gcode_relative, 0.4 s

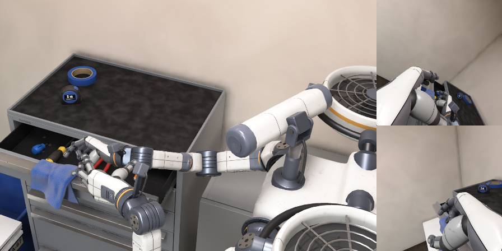R 647 18 1069, 68 46 -57, 70 -63 34, 30, tips 15 16 125, 15 78 125, 6 43 75, -10 40 66, -21 39 60. L 451 139 1239, 34 -92 -20, -94 -34 -4, 96, tips 15 12 123, 21 -106 124, 4 -106 125, -13 -107 122, -28 -104 102. Camera -17 954 2060, 25 -76 -60, -93 -35 5

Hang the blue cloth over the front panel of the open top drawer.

M2
